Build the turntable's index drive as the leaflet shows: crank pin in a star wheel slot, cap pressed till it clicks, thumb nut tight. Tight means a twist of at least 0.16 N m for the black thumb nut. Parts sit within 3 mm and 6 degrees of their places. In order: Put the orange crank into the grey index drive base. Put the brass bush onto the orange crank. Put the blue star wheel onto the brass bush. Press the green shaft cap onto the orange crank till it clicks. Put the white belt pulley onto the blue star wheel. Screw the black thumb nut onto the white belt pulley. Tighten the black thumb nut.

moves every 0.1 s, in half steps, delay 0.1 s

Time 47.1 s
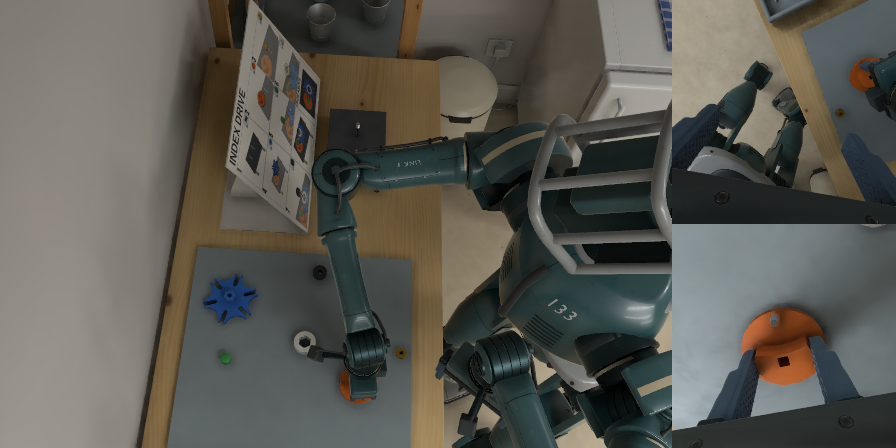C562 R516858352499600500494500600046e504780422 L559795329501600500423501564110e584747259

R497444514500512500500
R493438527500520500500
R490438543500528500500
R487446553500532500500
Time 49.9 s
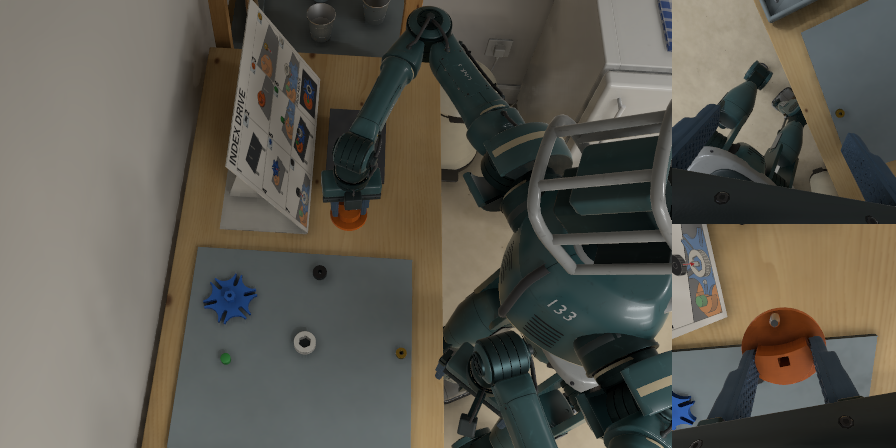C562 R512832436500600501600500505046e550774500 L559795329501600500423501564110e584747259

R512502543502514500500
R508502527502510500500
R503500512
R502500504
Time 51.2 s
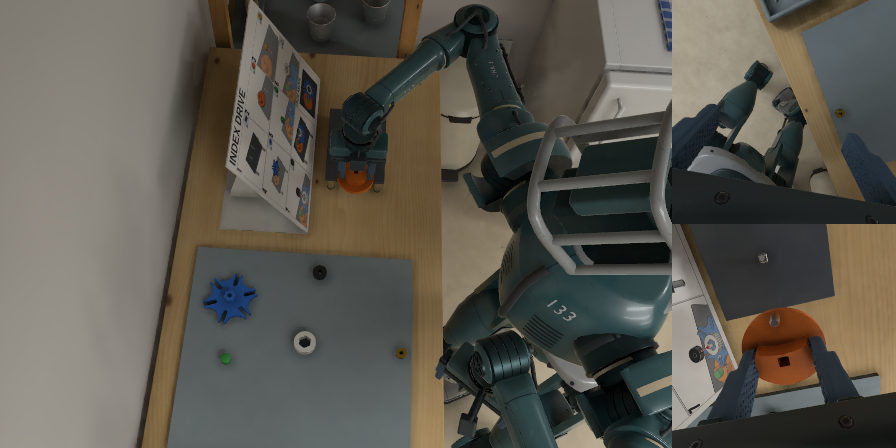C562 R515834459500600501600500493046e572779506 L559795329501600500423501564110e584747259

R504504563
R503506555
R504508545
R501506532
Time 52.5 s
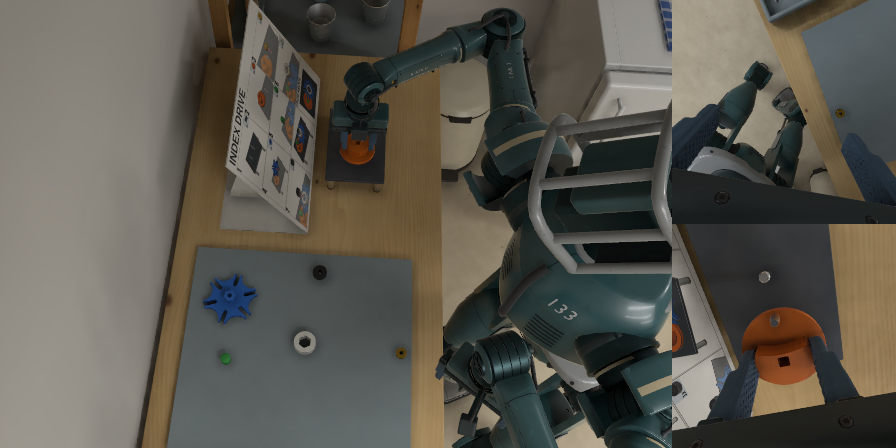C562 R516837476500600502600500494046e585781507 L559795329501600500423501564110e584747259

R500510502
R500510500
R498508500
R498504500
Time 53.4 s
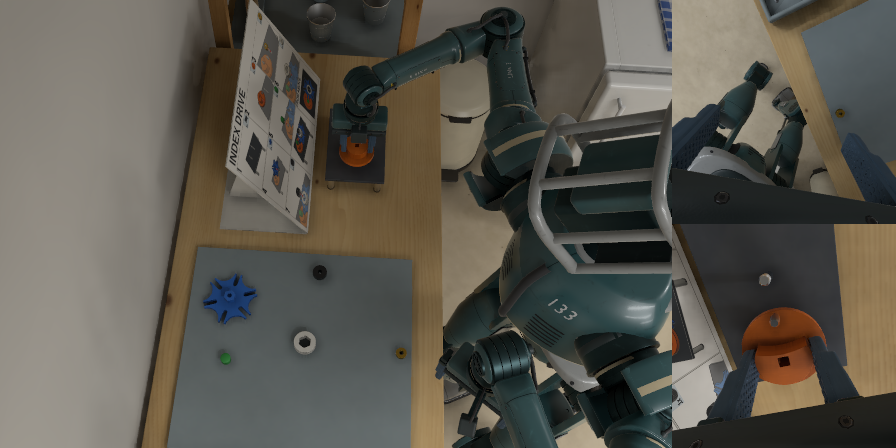C562 R516839477500600502600500494046e584781507 L559795329501600500423501564110e584747259

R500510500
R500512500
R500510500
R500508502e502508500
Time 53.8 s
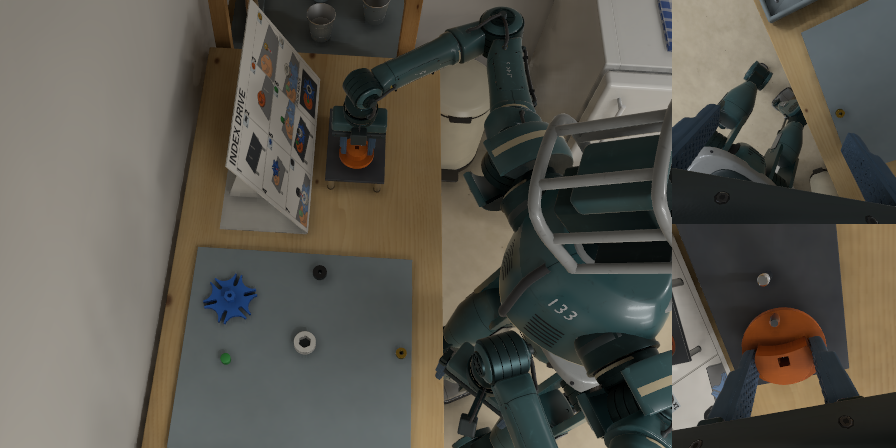C562 R516841477500600502600500494046e584781507 L559795329501600500423501564110e584747259

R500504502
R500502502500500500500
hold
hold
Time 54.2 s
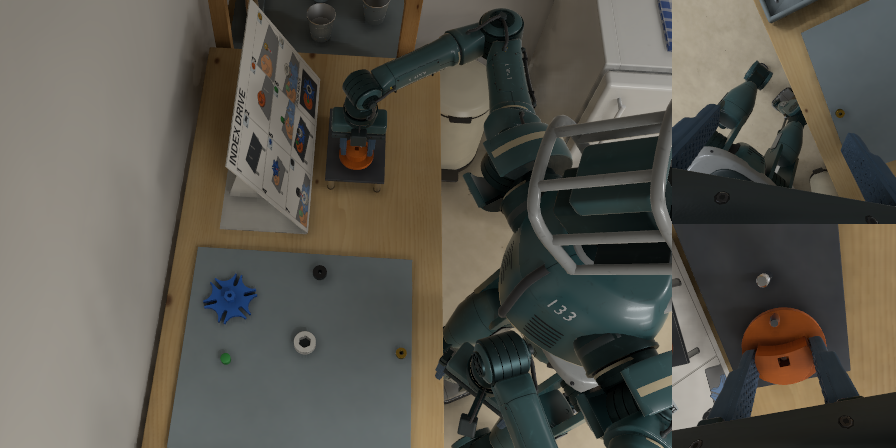C562 R516842477500600501600500494046e584782507 L559795329501600500423501564110e584747259

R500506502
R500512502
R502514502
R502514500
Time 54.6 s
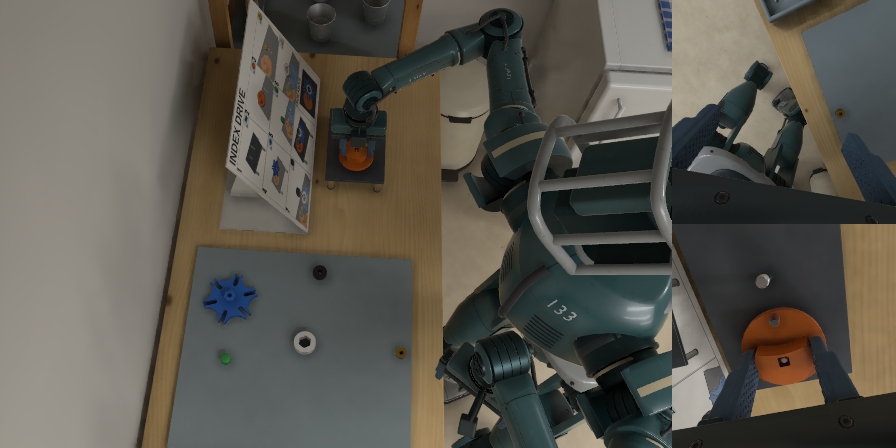C562 R516844477500600501600500494046e584782507 L559795329501600500423501564110e584747259

R500516500
R500516500
hold
hold
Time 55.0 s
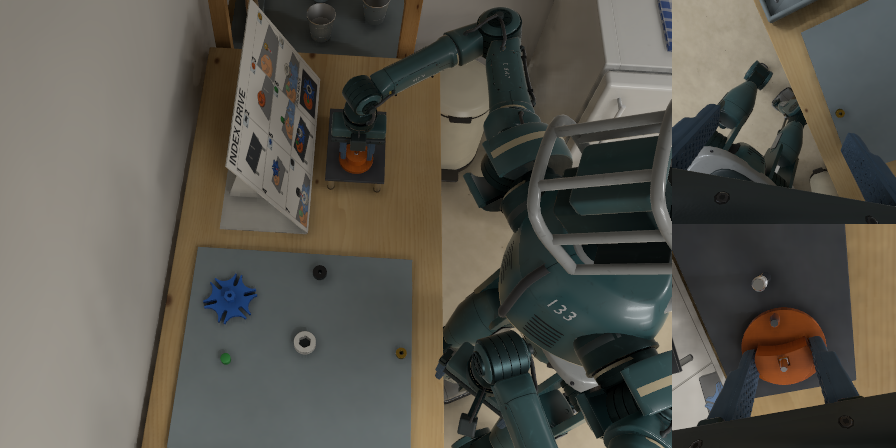C562 R516847477500600501600500494046e584781507 L559795329501600500423501564110e584747259

hold
R500506500
R500510500
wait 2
R500508500
R500506500500500500514
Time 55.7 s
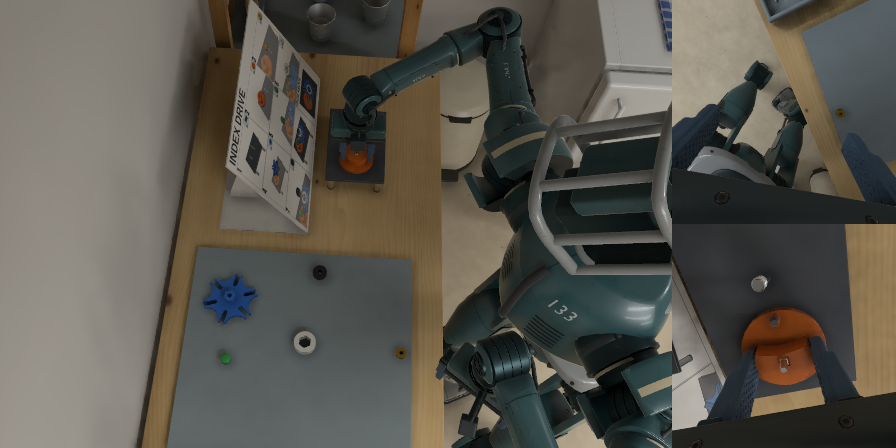C562 R516847477500600501600500494046e583781507 L559795329501600500423501564110e584747259

R500504500500500500512
R500498500
hold
hold
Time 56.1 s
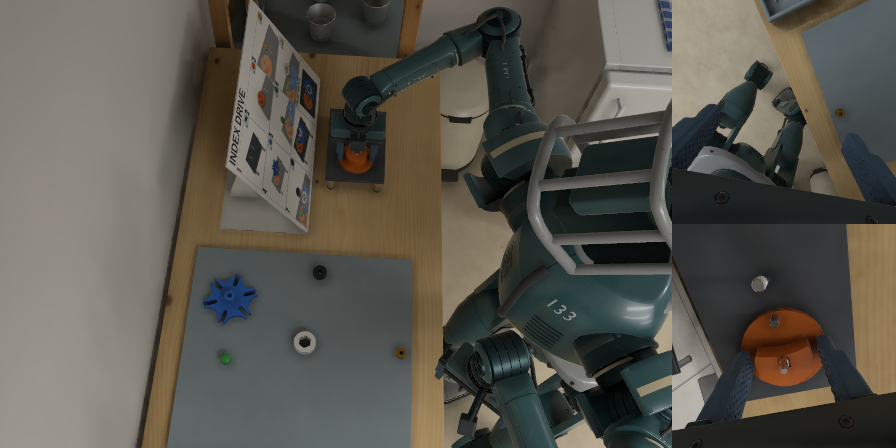C562 R516847476500600501600500494058e583781507 L559795329501600500423501564110e584747259

hold
R500482500
R498464498500500500503
R496452484500498500500e492504499
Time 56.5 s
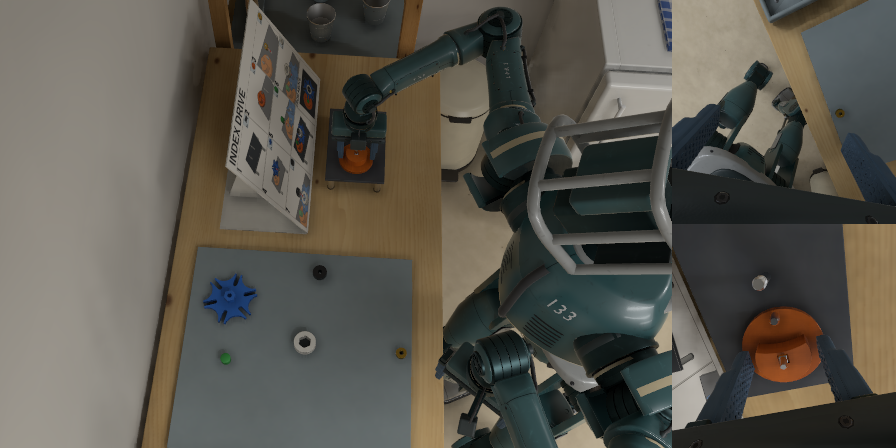C562 R516844477500600501600500494059e584781507 L559795329501600500423501564110e584747259

R493452463500496500493
R490466439500494500500
R487482420500492500492
R486488412500492500500
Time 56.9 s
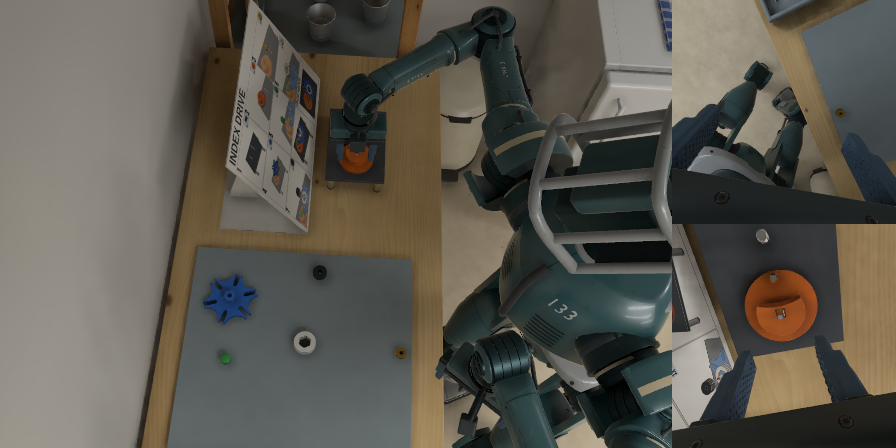C562 R515836467500600501600500497051e580781507 L559795329501600500423501564110e584747259

R488490411500492500500
R491494409500490500500
R493500409498488500497
R495504407498488500507
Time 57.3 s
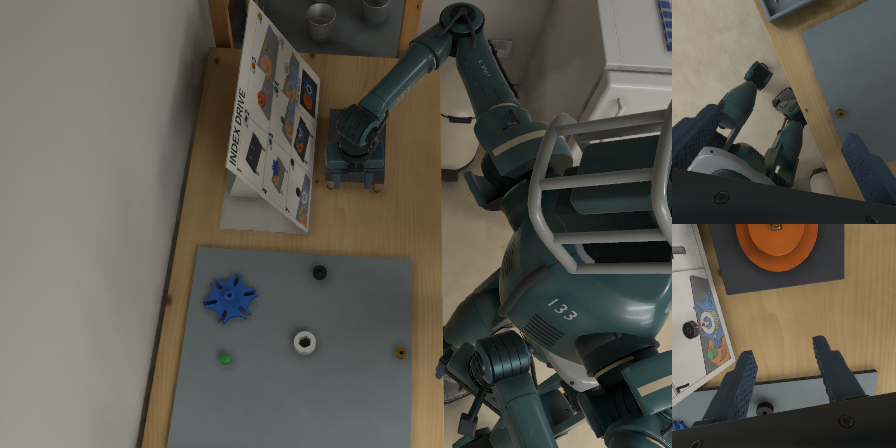C562 R513834449500600502600500504048e564777505 L559795329501600500423501564110e584747259

R497506409500488500500
R497506407500488500500
R499506409498488500497
R498506411498488500500e415482446
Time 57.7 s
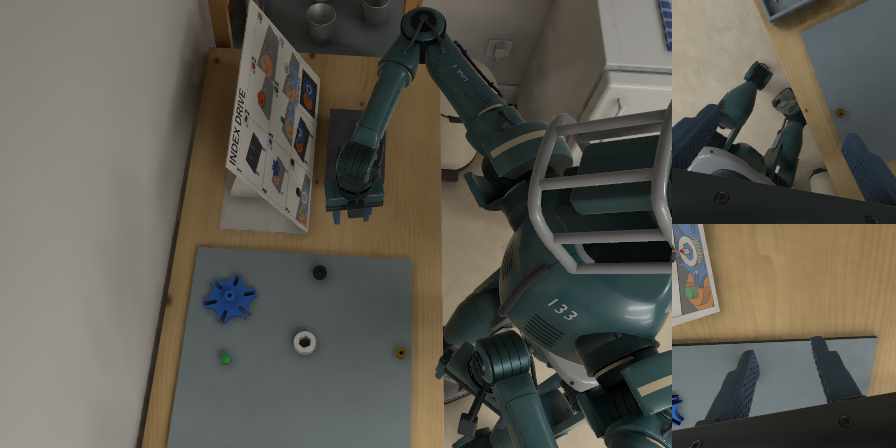C562 R512836429500600502599500513048e544773498 L559795329501600500423501564110e584747259

R500506414498488500500
R508506414500488500500
R520512416500488500500
R528514416498488500500e435490427
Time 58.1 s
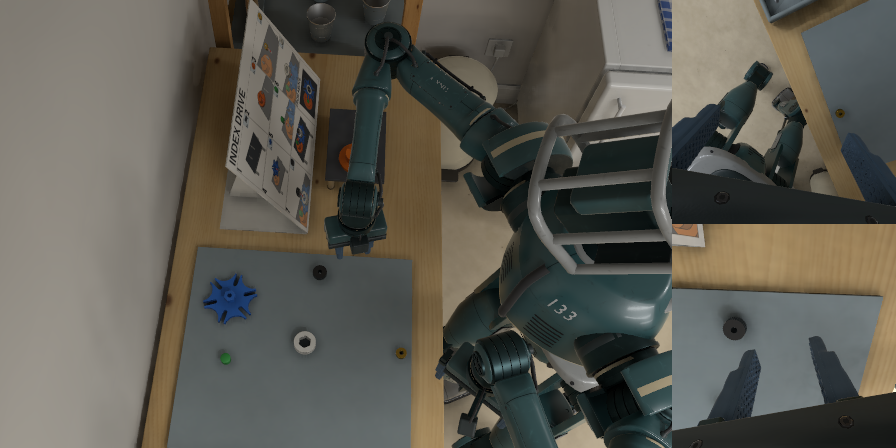C562 R514837411500600502598500521045e527770485 L559795329501600500423501564110e584747259

R534514419498488500497
R538514421500490500500
R540514421500490500500
R539518423498490500500
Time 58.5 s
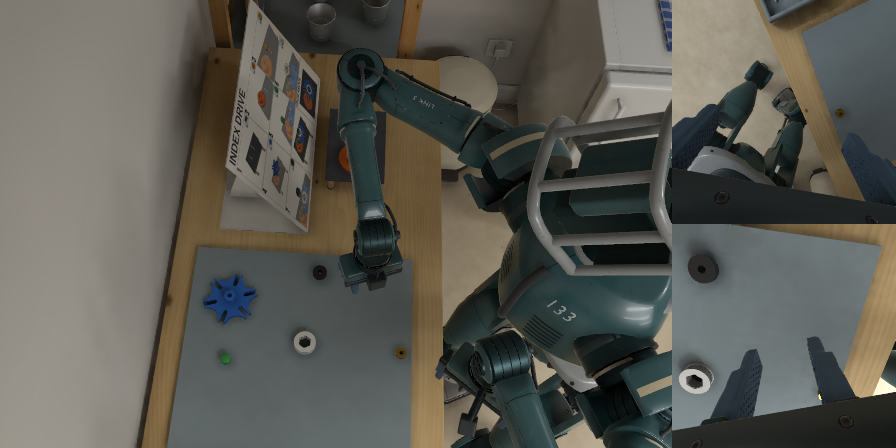C562 R521840395500600502596500529042e514769469 L559795329501600500423501564110e584747259

R539520423498490500500
R545526426498492500500
R547528428500494500500
R544526438500496500503
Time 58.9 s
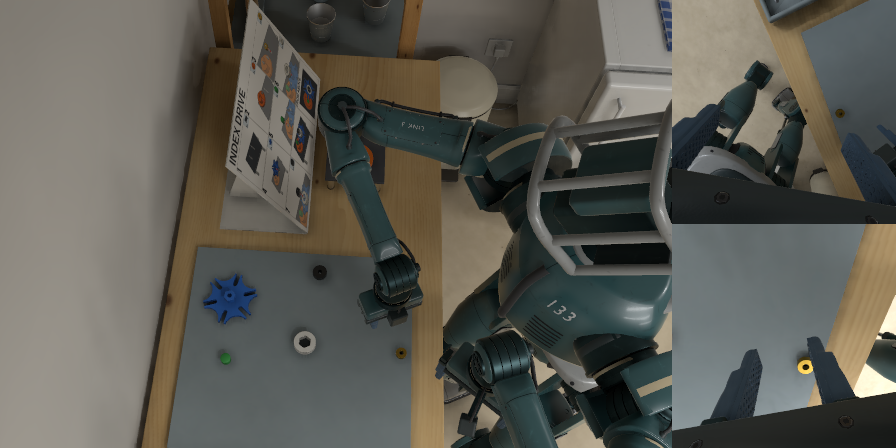C562 R531845379500600502594500535042e506772449 L559795329501600500423501564110e584747259

R537522449
R525514466498498500500
R516508479498498500495
R509504489
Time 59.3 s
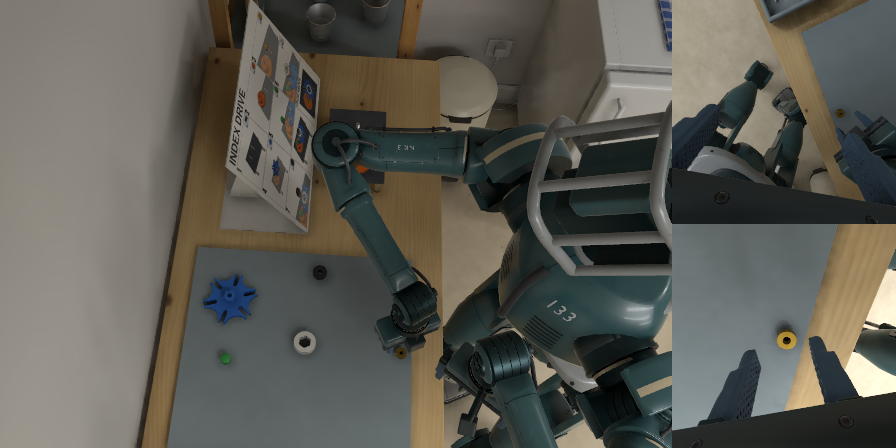C562 R537849370500600502593500537045e503776434 L559795329501600500423501564110e584747259

hold
hold
hold
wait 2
R498508500500500500503
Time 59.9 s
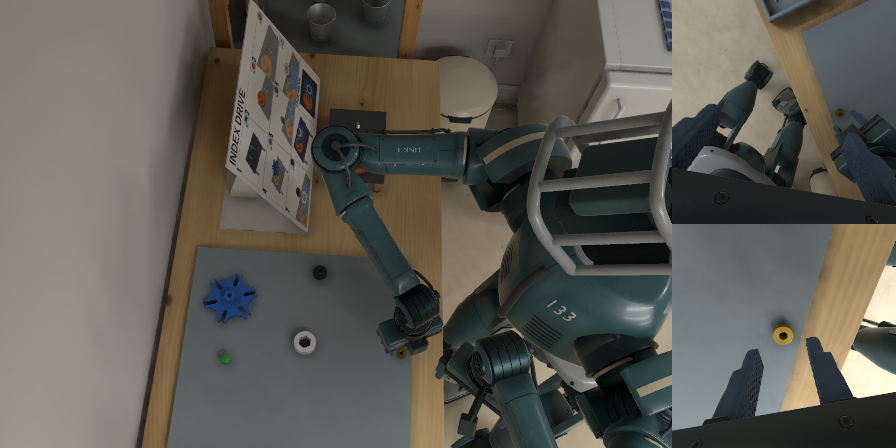C562 R538849369500600501593500537040e503776432 L559795329501600500423501564110e584747259

R498514500500500500496e500500496
R498522498
R500528496500500500492
R500530498
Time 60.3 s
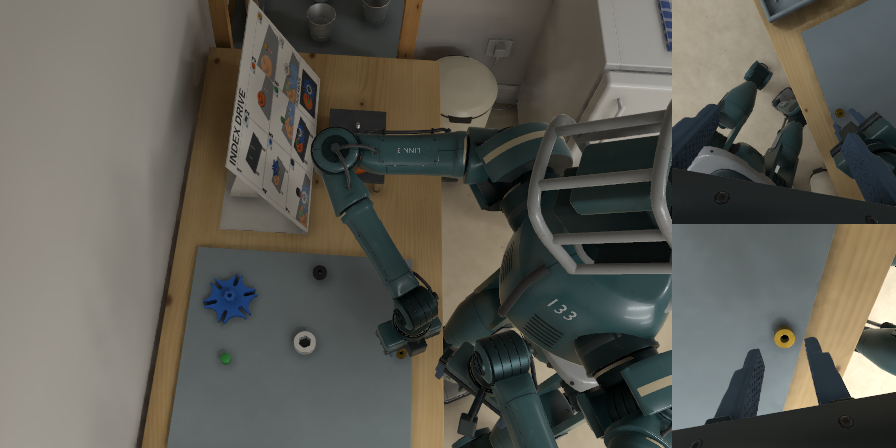C562 R538852369500600501593500537036e503777431 L559795329501600500423501564110e584747259

R500528500
R500524500
R500520500
R498514500
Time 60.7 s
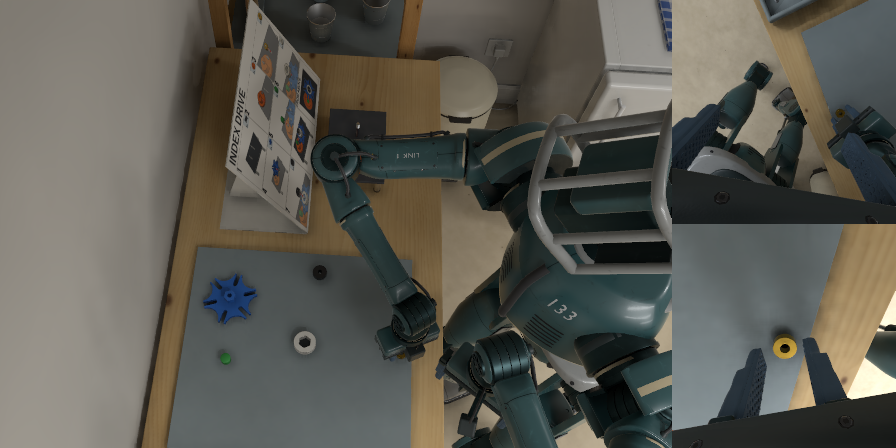C562 R538858368500600501593500537035e504781430 L559795329501600500423501564110e584747259

R498510500
hold
hold
hold
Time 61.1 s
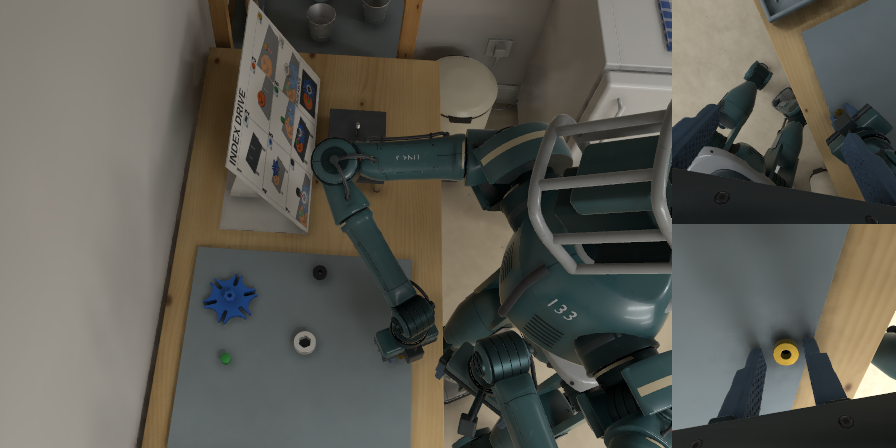C562 R538860368500600501593500537035e504782430 L559795329501600500423501564110e584747259

R500500500500500500465
hold
hold
hold
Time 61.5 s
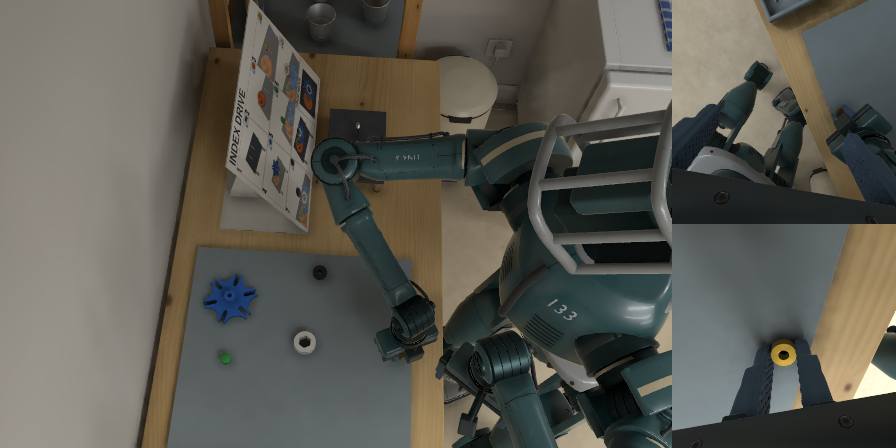C562 R538860368500600501593500537021e504782430 L559795329501600500423501564110e584747259

hold
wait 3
R498482504
R493464509500502500500
R482448522500504500500
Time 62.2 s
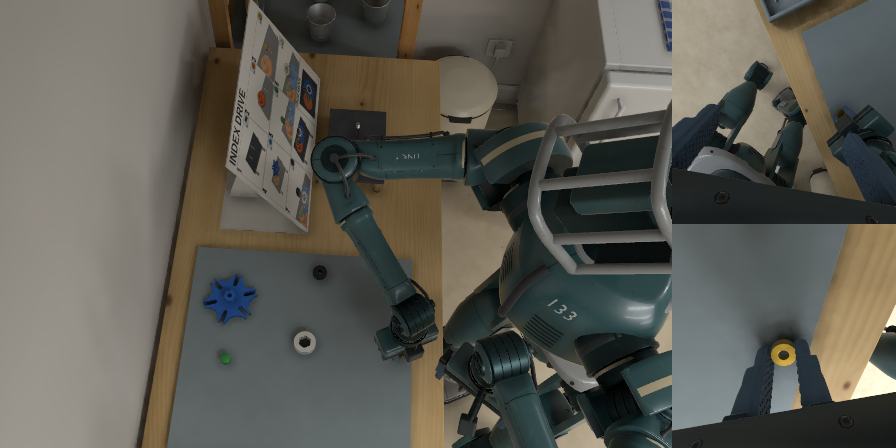C562 R537858369500600501593500537021e504781431 L559795329501600500423501564110e584747259

R473444536500506500500
R463444549500508500500
R460452559500508500500
R458456564500508500500
